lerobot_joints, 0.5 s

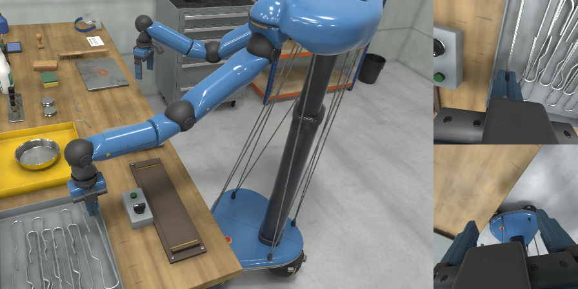R joints -21 48 67 0 -115 21, 638 3 1040, 0 0 -100, 0 -100 0, 94. L joints 60 59 37 -1 -100 78, 397 771 1004, -3 -4 -100, 67 74 -5, 4. Torso joints 717. Camera -113 1382 1879, 20 -76 -62, -94 -34 11
{"right_j1.pos": -21.4, "right_j2.pos": 48.0, "right_j3.pos": 66.5, "right_j4.pos": 0.0, "right_j5.pos": -114.6, "right_j6.pos": 21.4, "right_grip.pos": 100, "left_j1.pos": 60.2, "left_j2.pos": 59.4, "left_j3.pos": 37.2, "left_j4.pos": -0.5, "left_j5.pos": -99.6, "left_j6.pos": 77.9, "left_grip.pos": 5, "t1.pos": 716.5}

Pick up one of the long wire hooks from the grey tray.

{"right_j1.pos": -21.4, "right_j2.pos": 47.7, "right_j3.pos": 66.1, "right_j4.pos": 0.0, "right_j5.pos": -113.9, "right_j6.pos": 21.4, "right_grip.pos": 100, "left_j1.pos": 60.1, "left_j2.pos": 59.6, "left_j3.pos": 35.9, "left_j4.pos": -0.6, "left_j5.pos": -98.5, "left_j6.pos": 78.0, "left_grip.pos": 0, "t1.pos": 765.0}
